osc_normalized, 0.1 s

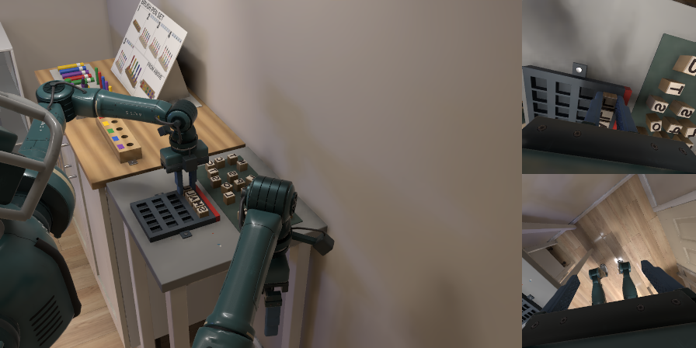R 478 -65 169, 0 0 -100, 0 -100 0, 110. L 358 461 29, 0 0 -100, 93 36 0, 23. Base. Camera 359 -667 837, 14 82 -56, 99 -14 3

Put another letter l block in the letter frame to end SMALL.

[0.000, 0.000, 0.000, 0.000, 0.000, 0.000, -1.00, 0.000, 0.000, 0.000, 0.000, 0.000, 0.000, 0.31, 0.000, 0.000, 0.000]
